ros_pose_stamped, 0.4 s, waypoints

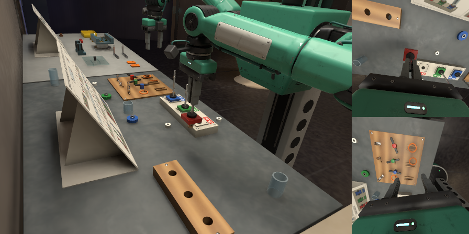R 403 -420 185, 0 0 -100, -96 -28 0, 60. L 526 132 169, 0 0 -100, 0 -100 0, 7. Base. Camera 888 659 453, -45 -76 -48, -88 47 7
right_pose: {position: {x: 0.4033, y: -0.4204, z: 0.1852}, orientation: {x: -0.801, y: 0.599, z: 0.000, w: 0.001}}
right_gripper: {position: 0.0601}
left_pose: {position: {x: 0.5260, y: 0.1324, z: 0.1685}, orientation: {x: 1.000, y: 0.000, z: 0.001, w: 0.001}}
left_gripper: {position: 0.0069}
base: {forward: 0.0000, left: 0.0000, turn_left: 0.000}

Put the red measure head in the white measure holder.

right_pose: {position: {x: 0.4032, y: -0.4209, z: 0.1849}, orientation: {x: -0.801, y: 0.599, z: 0.000, w: 0.001}}
left_pose: {position: {x: 0.4408, y: 0.0559, z: 0.1534}, orientation: {x: 1.000, y: 0.000, z: 0.000, w: 0.001}}
left_gripper: {position: 0.0000}
base: {forward: -0.0001, left: 0.0000, turn_left: 0.000}
